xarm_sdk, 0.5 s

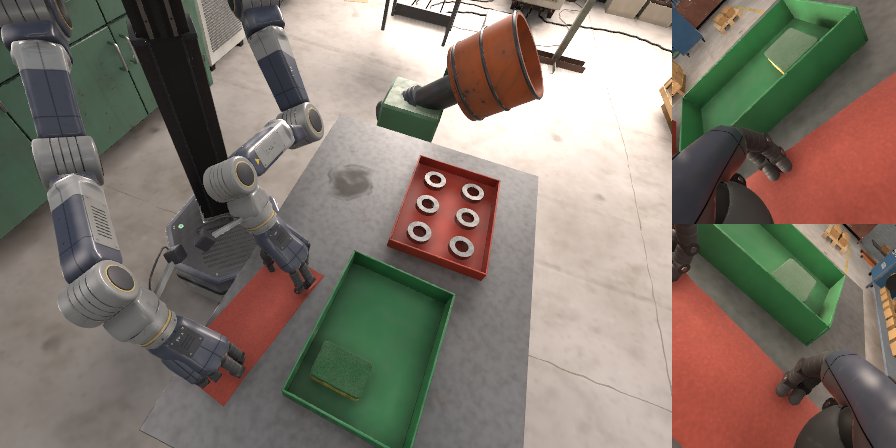R 719 -71 866, 1 1 -100, 70 71 1, 58, tips 14 10 125, 23 83 126, 6 84 125, -10 40 66, -21 39 59. L 613 92 866, 1 1 -100, -83 -55 -2, 58, tips 15 -10 124, 24 -83 125, 6 -83 125, -10 -40 66, -22 -39 60. Camera 924 19 1511, -50 28 -82, 40 92 7
right.set_servo_cartesian([718.8, -70.8, 866.3, 179.3, 0.0, 135.2])
right.set_gripper_position(517)
right.move_thumb(14.4, 10.0, 124.7)
right.move_index(23.4, 83.3, 125.6)
right.move_middle(5.9, 83.6, 125.0)
right.move_ring(-9.7, 40.4, 66.1)
right.move_little(-21.2, 39.4, 59.5)
left.set_servo_cartesian([612.7, 91.8, 865.8, -179.1, -0.2, -56.5])
left.set_gripper_position(515)
left.move_thumb(14.9, -10.1, 124.2)
left.move_index(23.7, -83.2, 125.0)
left.move_middle(6.4, -83.4, 125.1)
left.move_ring(-10.0, -40.5, 66.1)
left.move_little(-21.6, -38.9, 59.7)

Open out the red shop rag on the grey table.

right.set_servo_cartesian([709.3, -56.4, 863.4, 179.1, -0.1, 135.9])
right.set_gripper_position(353)
right.move_thumb(15.2, 21.8, 123.7)
right.move_index(23.4, 76.0, 125.0)
right.move_middle(5.8, 76.5, 124.6)
right.move_ring(-9.7, 40.4, 63.1)
right.move_little(-21.2, 39.4, 56.5)
left.set_servo_cartesian([601.2, 105.8, 864.2, -179.3, -0.1, -56.0])
left.set_gripper_position(510)
left.move_thumb(14.4, -10.9, 124.3)
left.move_index(23.7, -83.1, 124.6)
left.move_middle(6.5, -84.0, 125.3)
left.move_ring(-10.1, -40.8, 66.1)
left.move_little(-21.2, -38.9, 60.4)
